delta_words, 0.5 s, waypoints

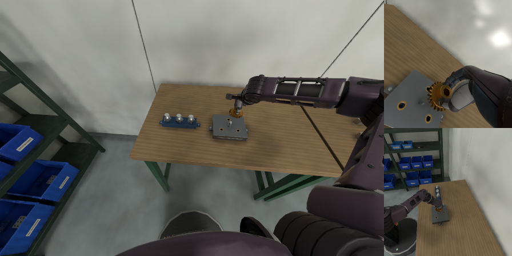R 209 409 439, 0 100 0, 21 0 98, 25, tips 12 21 104, 20 58 105, 5 58 105, -9 36 47, -18 35 43. Base. Head -8 51. Camera 554, 0 78 63, 100 0 0

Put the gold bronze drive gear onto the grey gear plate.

R left 10 down 39 near 5 close 15t501521493i499488496m500490496r500500500l500500500 B500500500
